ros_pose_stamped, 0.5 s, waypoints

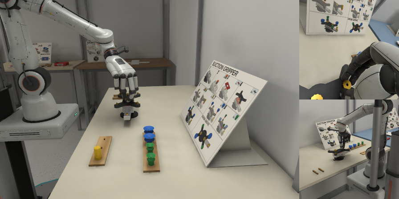R 484 -37 958, 0 0 -100, 62 -78 0, 17, tips 21 47 177, 33 85 178, 9 85 178, -14 59 81, -31 59 73. Base. Camera 559 -977 1253, 3 95 -31, 100 -4 -2
pose: {position: {x: 0.4841, y: -0.0371, z: 0.9576}, orientation: {x: -0.944, y: -0.330, z: 0.001, w: 0.002}}
gripper: {position: 0.0168}
thumb: {thumb_x: 0.0212, thumb_y: 0.0468, thumb_z: 0.1766}
index: {index_x: 0.0332, index_y: 0.0845, index_z: 0.1777}
middle: {middle_x: 0.0090, middle_y: 0.0851, middle_z: 0.1782}
ring: {ring_x: -0.0140, ring_y: 0.0585, ring_z: 0.0811}
little: {little_x: -0.0307, little_y: 0.0588, little_z: 0.0734}
base: {forward: 0.0000, left: 0.0000, turn_left: 0.000}

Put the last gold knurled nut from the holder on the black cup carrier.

pose: {position: {x: 0.4860, y: -0.0381, z: 0.9576}, orientation: {x: -0.998, y: 0.063, z: 0.001, w: 0.001}}
gripper: {position: 0.0021}
thumb: {thumb_x: 0.0222, thumb_y: 0.0646, thumb_z: 0.1716}
index: {index_x: 0.0322, index_y: 0.0795, index_z: 0.1762}
middle: {middle_x: 0.0085, middle_y: 0.0780, middle_z: 0.1758}
ring: {ring_x: -0.0145, ring_y: 0.0606, ring_z: 0.0795}
little: {little_x: -0.0302, little_y: 0.0588, little_z: 0.0732}
base: {forward: 0.0001, left: -0.0001, turn_left: 0.000}
